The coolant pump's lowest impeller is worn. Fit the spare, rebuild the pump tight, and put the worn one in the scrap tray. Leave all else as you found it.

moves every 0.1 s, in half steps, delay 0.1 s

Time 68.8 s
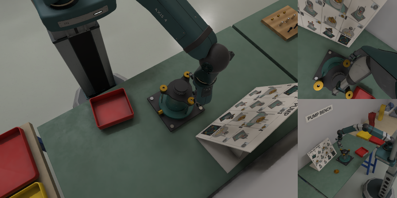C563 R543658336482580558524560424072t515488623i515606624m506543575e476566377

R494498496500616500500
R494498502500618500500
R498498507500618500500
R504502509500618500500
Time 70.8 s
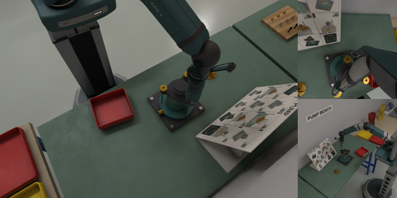C563 R543661339514580559480560423075t515488623i515611621m506543575e474561379

R482502503500376500500i503486505
R481502501500378500500i502485505
R480502493500378500500i501485505
R481502488501378502500i500485505
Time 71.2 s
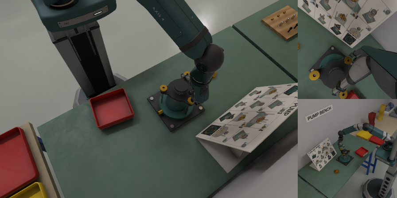C563 R538661338464580548549560436074t515488623i519609623m506543575e475564377

R483500483501378504500i500485504
R485500482501378504500
R487500482501378502500i499486504
R488500479501380502500
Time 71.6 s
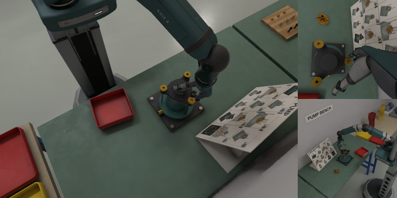C563 R535661332440580501580560498072t515488623i520606624m506543575e477567377

R493500475501380502500i498486504
R500500472501378502500i497485504
R506502472501380502500
R512502474501380502500i496485504
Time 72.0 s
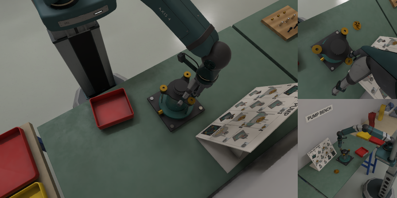C563 R536660327461580454552560561072t515488623i520607624m506543575e477567378

R519502476500380500500i495485504
R526502479499380498500
R532500488499380498500i494486503
R529500491499396496500i494487503
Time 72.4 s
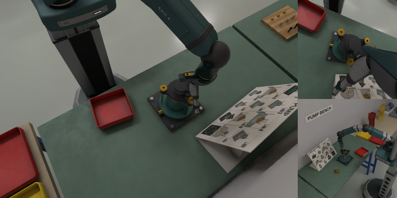C563 R541661323510581442485559579071t515488623i520605624m506543575e477567379

R497498482499480496500i493488502
R465494475497568497500i493488502
R456490495497610499500i493494501
R459488522499618498500i499509498
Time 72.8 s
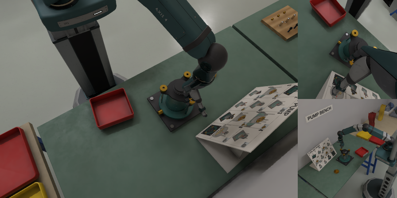C563 R540660320521580444471560575065t515488623i514591627m506543575e476565377

R472488538500620500500i502514497
R486492542500620500500i503512497
R500496540500620500500i503507498
R510498537500612500500
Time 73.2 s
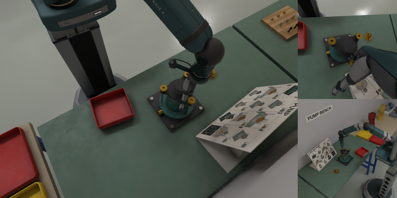C563 R532658327470580448540560569070t515488623i514602625m506543575e475561379

R509498522500570500500
R503500507500526500500
hold
hold
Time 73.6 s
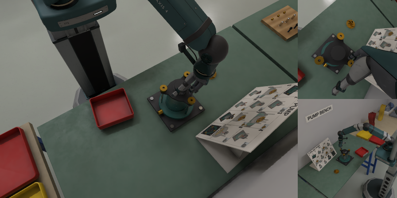C563 R533658333448580470570560539070t515488623i516602625m506543575e476562380

R512500508500548500500
R525500514500598500500
R530502510500616500500
R527500503500618500500
